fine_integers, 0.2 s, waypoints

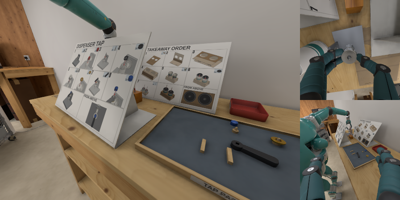R 335 -249 1169, 11 95 -29, 99 -13 -3, 126, tips 0 -75 146, 12 74 147, -12 74 147. L 429 662 978, 0 -3 -100, -100 -2 0, 29, tips 0 23 145, 12 -23 146, -12 -23 146. Base. Head 48 22. Camera 170 69 1061, 62 69 -37, 74 -67 0
33460,-24934,116937,-15355,-13218,-11104,12610,0,-7489,14559,1152,7362,14675,-1152,7362,14675,42894,66168,97819,22217,-21852,355,2883,0,2279,14483,1151,-2340,14629,-1151,-2289,14617,0,0,0,8364,3823

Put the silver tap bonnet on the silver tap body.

33441,-24944,116948,-15353,-13219,-11104,12610,0,-7487,14560,1151,7360,14675,-1152,7360,14675,42894,66167,97419,22217,-21851,357,1429,0,449,13812,1151,-790,14136,-1151,-839,14138,8,-12,5,8357,3821
